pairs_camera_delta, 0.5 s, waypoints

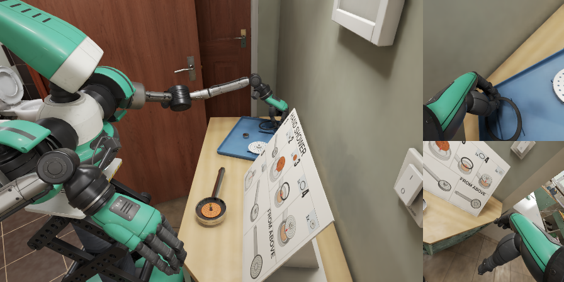R -111 201 487, 8 85 53, 96 7 -26, 96, tips 15 -12 123, 21 106 124, 4 106 125, -13 107 122, -28 104 102. L 292 -72 1151, 8 85 53, -95 -10 30, 1, tips 15 -38 124, 24 -53 126, 6 -55 125, -10 -40 64, -21 -39 58. Base. Camera 611, -8 -84 -53

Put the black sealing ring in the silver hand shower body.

R: position x=+0 y=+0 z=+0 thumb thumb_x=+0 thumb_y=+0 thumb_z=+0 | L: position x=-1 y=-9 z=-5 rotation rx=+0.0 ry=-0.1 rz=+0.0 grip=-1 thumb thumb_x=+1 thumb_y=-12 thumb_z=-4 index index_x=-2 index_y=+8 index_z=-3 middle middle_x=-1 middle_y=+6 middle_z=-3 ring ring_x=+0 ring_y=-1 ring_z=-5 little little_x=+0 little_y=-1 little_z=-4 | base forward=+0 left=+0 turn_left=+0.0
